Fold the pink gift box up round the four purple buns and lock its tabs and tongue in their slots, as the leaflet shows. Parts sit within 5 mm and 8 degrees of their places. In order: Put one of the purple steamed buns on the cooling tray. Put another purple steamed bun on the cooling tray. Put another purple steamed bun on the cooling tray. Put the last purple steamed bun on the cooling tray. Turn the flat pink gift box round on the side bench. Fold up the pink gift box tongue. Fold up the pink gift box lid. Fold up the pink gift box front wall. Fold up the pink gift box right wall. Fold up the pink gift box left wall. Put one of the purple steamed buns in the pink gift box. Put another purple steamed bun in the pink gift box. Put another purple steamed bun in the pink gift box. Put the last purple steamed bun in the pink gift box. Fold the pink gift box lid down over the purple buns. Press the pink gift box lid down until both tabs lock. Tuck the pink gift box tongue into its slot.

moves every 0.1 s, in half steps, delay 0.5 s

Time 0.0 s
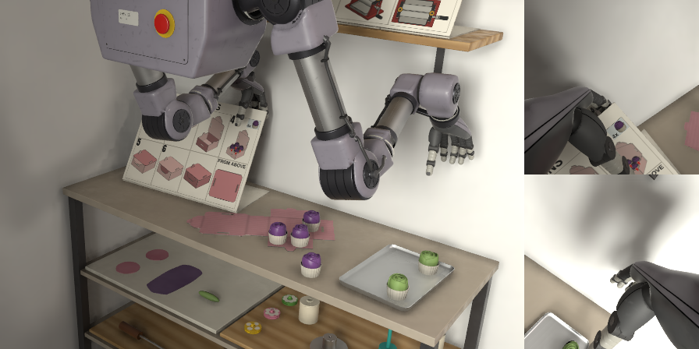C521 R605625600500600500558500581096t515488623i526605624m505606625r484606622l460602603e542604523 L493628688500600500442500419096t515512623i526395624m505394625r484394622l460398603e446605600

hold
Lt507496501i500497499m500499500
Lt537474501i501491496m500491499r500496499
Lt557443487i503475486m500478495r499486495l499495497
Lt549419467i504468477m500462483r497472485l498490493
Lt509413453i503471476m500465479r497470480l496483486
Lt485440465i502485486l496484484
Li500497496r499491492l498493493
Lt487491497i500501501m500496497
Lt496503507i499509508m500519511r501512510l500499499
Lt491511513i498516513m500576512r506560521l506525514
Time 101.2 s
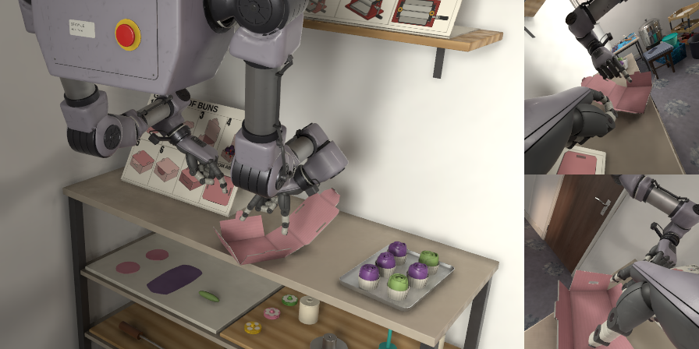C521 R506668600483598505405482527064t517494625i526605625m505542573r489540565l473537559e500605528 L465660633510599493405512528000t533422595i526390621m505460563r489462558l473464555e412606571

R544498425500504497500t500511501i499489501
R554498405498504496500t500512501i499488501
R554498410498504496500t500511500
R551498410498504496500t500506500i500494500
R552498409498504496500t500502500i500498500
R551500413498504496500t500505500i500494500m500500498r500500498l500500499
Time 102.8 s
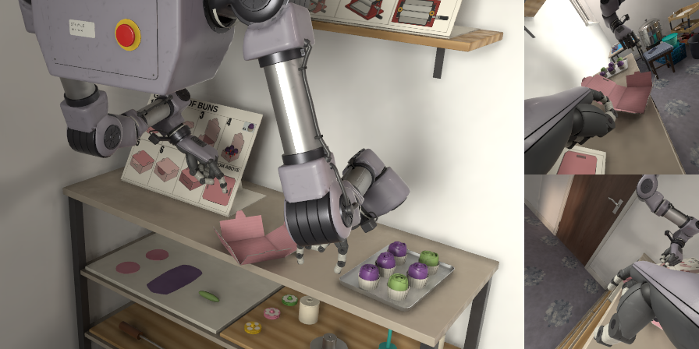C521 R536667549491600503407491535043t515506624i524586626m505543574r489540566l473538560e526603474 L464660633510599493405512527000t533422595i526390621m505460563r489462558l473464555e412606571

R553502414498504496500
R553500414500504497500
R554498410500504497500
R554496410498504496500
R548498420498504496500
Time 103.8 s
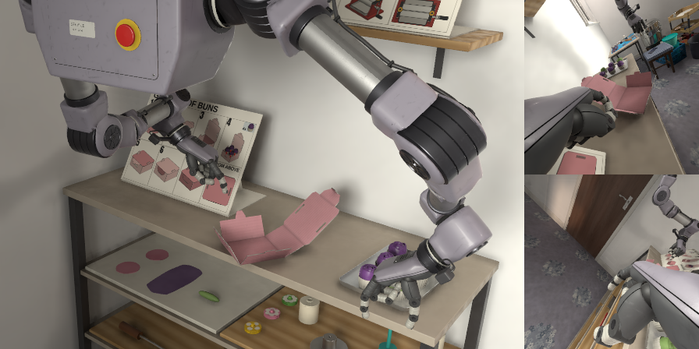C521 R566667498499600501410499543044t515506624i524587626m505544574r489540566l473538560e562556447 L465660633510599493405512528000t533422595i526390621m505460563r489462558l473464555e412606571

R500500500 B505502510
B514506525
B523510542
B531514555
B535516563
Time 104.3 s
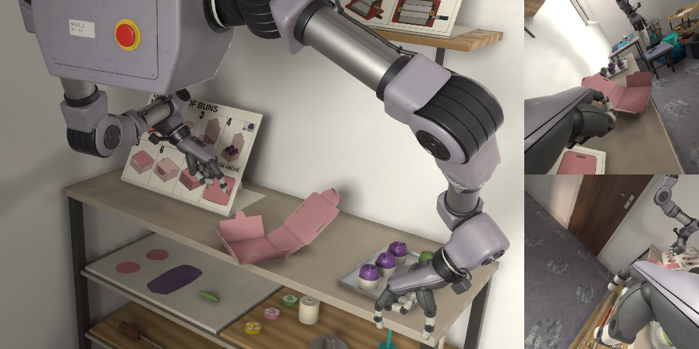C521 R568666495500600501410499544044t515506624i524587626m505544574r489540566l473538560e563555447 L464660633510599493405512527000t533422595i526390621m505460563r489462558l473464555e412606571

B537517566
B536517564
B531515556
B523511543
B514506526
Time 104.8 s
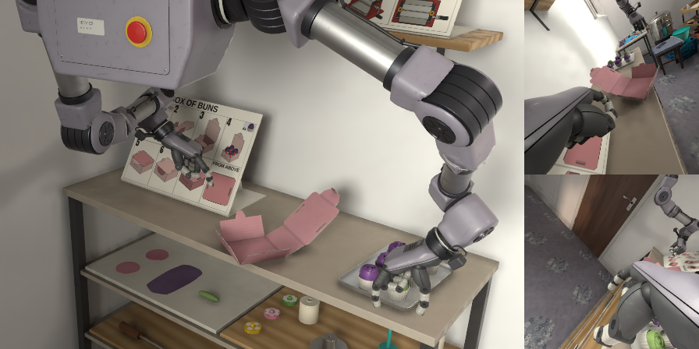C521 R570666523500600501405500531044t515506624i524587626m505544574r489540566l473538560e572555481 L448660646511599494402512514000t533422595i526390621m505460563r489462558l473464555e403606579

hold
hold
hold
hold
hold
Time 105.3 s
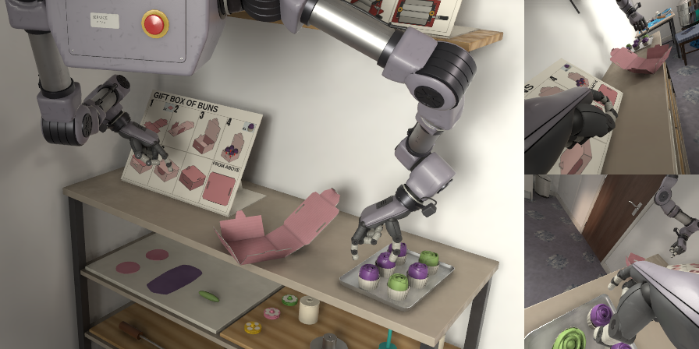C521 R564666567499600500401499511044t515506624i524587626m505544574r489540566l473538560e575555521 L420660662512599497401512494000t533422595i526390621m505460563r489462558l473464555e391606586

hold
R500534497
R498568496
R490574497
R494558501
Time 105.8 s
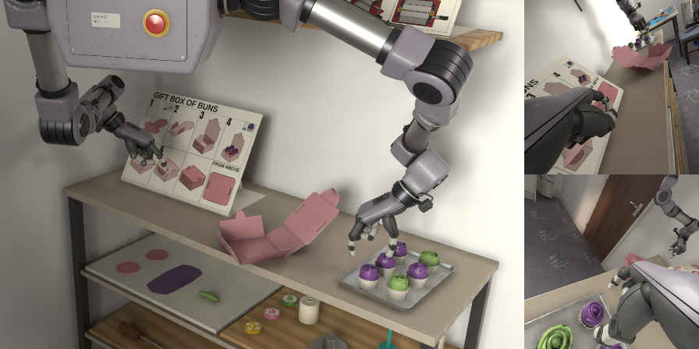C521 R564666567499600500401499510044t515506624i524587626m505544574r489540566l473538560e575555521 L420660662512599497401512493000t533422595i526390621m505460563r489462558l473464555e391606586

R499532502
R500510500
hold
Rt500501500i500498500
Rt500505500i500495500
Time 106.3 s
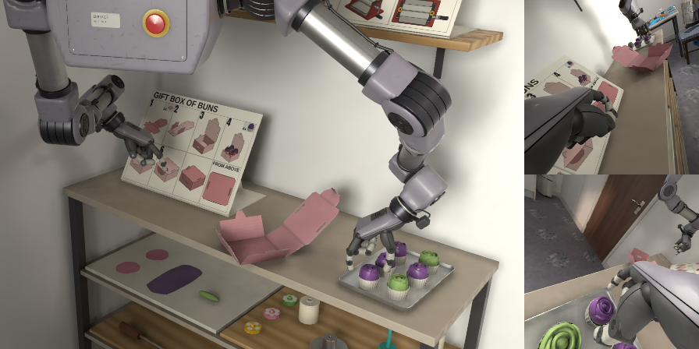C521 R564679567499600500401499510044t515506624i524587626m505544574r489540566l473538560e563574519 L419660662512599497401512493000t533422595i526390621m505460563r489462558l473464555e391606586

Rt500508500i499491500
Rt500510500i499490500
Rt500510500i499489500
Rt500508500i500495500
Rt500497500i500499500
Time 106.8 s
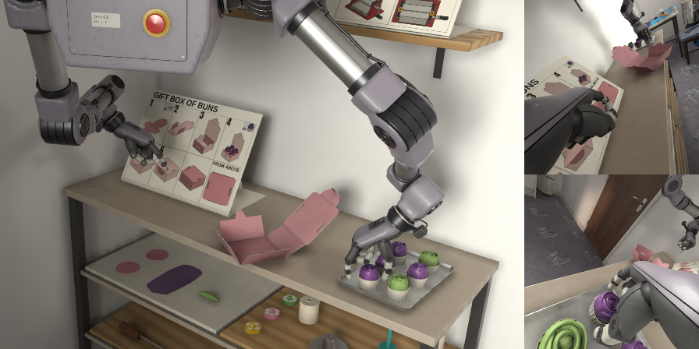C521 R564681567499600500401499510042t515507624i524584626m505544574r489540566l473538560e562575519 L420660662512599497401512493000t533422595i526390621m505460563r489462558l473464555e391606586

Rt501500500i500496499m500500498r500500498l500500498
Rm500500497r500500497
Rt500505499i499495499m500500497r500500497l500500497
Rm500500497r500500497
Rm500500497r500501498l500500498
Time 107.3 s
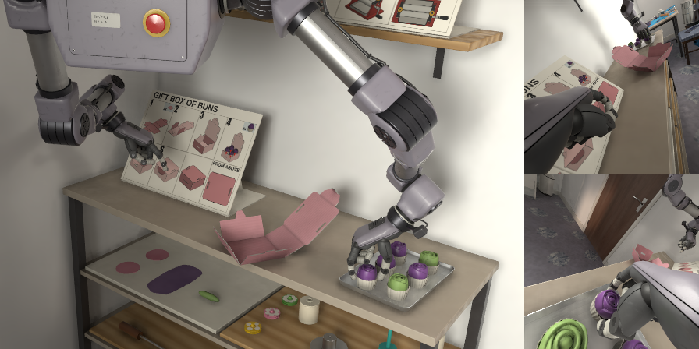C521 R564681567499600500401499510029t515516625i523576626m505544574r489540566l473538560e562575519 L420660662512599497401512493000t533422595i526390621m505460563r489462558l473464555e391606586

Rr500501498l500501498
R500492500t501504500
R496454502
R484420508500502500500
R450434524500504500500
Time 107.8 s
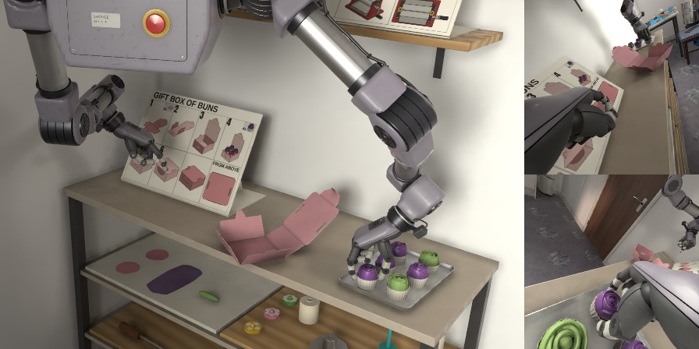C521 R564681567500600500401499510029t515515624i523574625m505544570r489540562l473538556e562575519 L420660662512599497401512493000t533422595i526390621m505460563r489462558l473464555e391606586

R415464543499508502500
R395488552500510503500
R401498554502510501500
R404498554502510501500
R403496556500510500500
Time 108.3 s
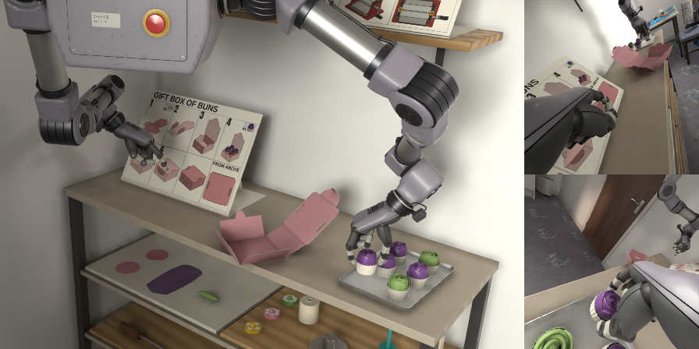C521 R559669569500600500401500512029t515515624i523574625m505544569r488541561l473539555e571561517 L420660662512599497401512493000t533422595i526390621m505460563r489462558l473464555e391606586

R403498556500510500500
R400500556501510498500
R400500556501510498500
R401498554500510500500
R404498554500508500500
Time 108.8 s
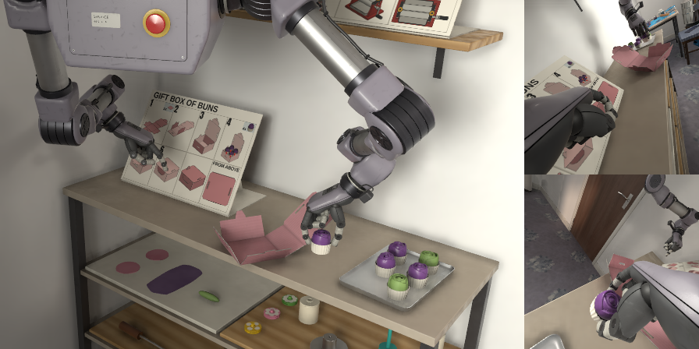C521 R532667584499600500402499521029t515515624i523574625m505544569r488541561l473539555e555580512 L420660662512599497401512493000t533422595i526390621m505460563r489462558l473464555e391606586

R405500552500508500500
R405498552500510500500
R412496550500510500500
R443496534
R480498512
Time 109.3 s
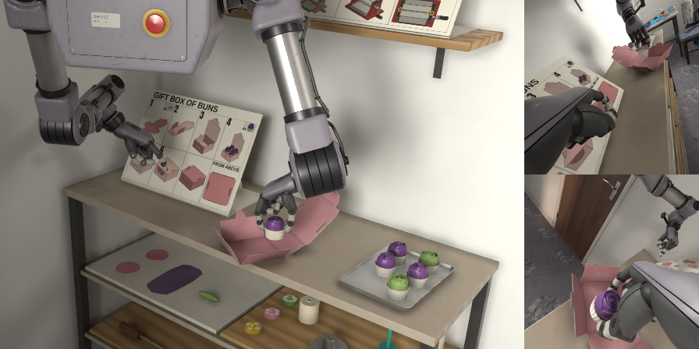C521 R508667598500600500404500529029t515515624i523574625m505544569r488541561l473539555e526599515 L420660662512599497401512493000t533422595i526390621m505460563r489462558l473464555e391606586

R501500498
hold
hold
hold
R504540501
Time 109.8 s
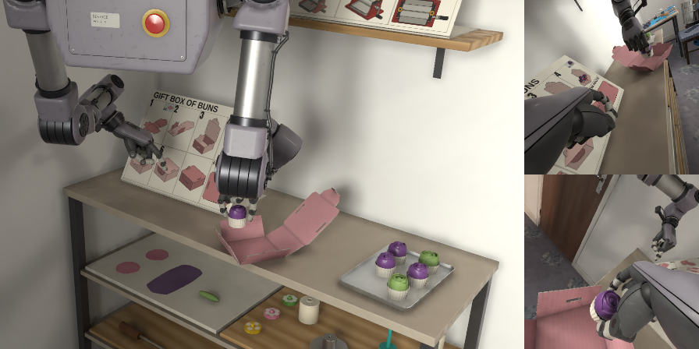C521 R488667609500600500407500535029t515515624i523574625m505544569r488541561l473539555e492607528 L419660662512599497401512493000t533422595i526390621m505460563r489462558l473464555e391606586

R506576499
R506574499
R504552501t501503500i500497500
R502526501t500501500i500499500
Rt500499500i500501500
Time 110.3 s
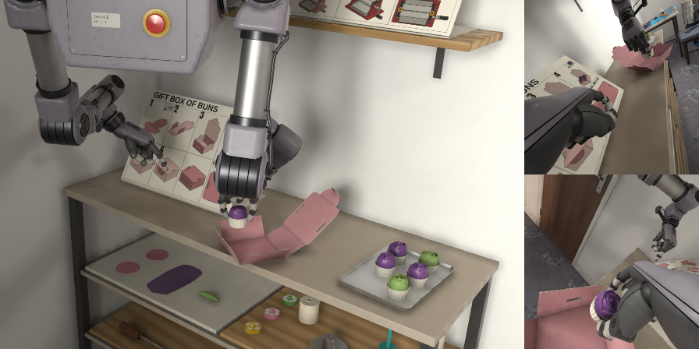C521 R488668609500600500406500535029t515515624i523574625m505544569r488541561l473539555e492607527 L420660662512599497401512493000t533422595i526390621m505460563r489462558l473464555e391606586

hold
Rt500499500i500501500
Rt500499500i500501500
Rt500497500i500503500
Rt500495500i501506500m500500502r500500502l500500501
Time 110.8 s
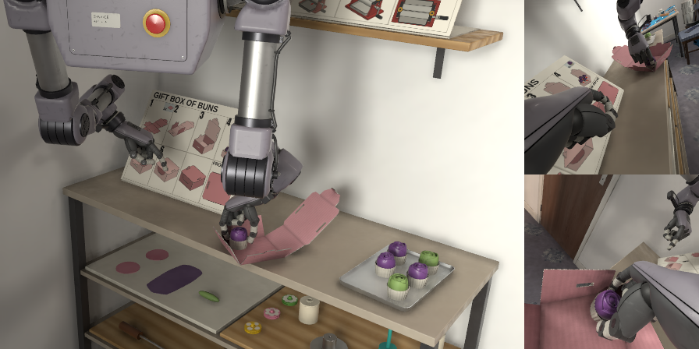C521 R489682609500600500406499535030t515514624i523575625m505544569r488541561l473539555e495608530 L420660662512599497401512493000t533422595i526390621m505460563r489462558l473464555e391606586

Rt500497500i501506500m500500504r500499503l500499503
Rt500499500m500500504r500499504l500499503
Rm500500503l500499503
Rm500500502r500500502
hold
Rr500500501
hold
R500494500t500498500i500502500
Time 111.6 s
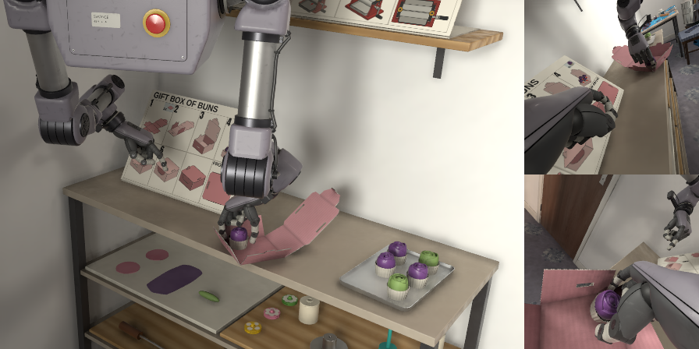C521 R489682609500600500406500535038t515510624i524582625m505544573r489540564l473538558e495608530 L420660662512599497401512493000t533422595i526390621m505460563r489462558l473464555e391606586

R504456501t500496500i500505500
R514422498
R546428488
R576452478
R598476470
R603492467
R603500467
